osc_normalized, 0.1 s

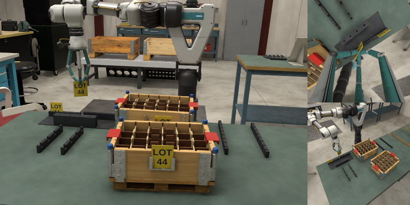R 311 -481 185, 1 2 -100, -91 -41 -1, 0, tips 0 -7 199, 4 3 199, -5 3 199. Base. Camera 1520 -5 507, -94 -11 -31, -13 99 2

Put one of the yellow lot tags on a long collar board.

[0.074, 0.131, 0.031, 0.013, -0.011, 0.255, 1.00, 0.000, 0.000, 0.000, 0.000, 0.000, 0.000, 0.000, 0.000, 0.000, 0.000, 0.000, 0.000]
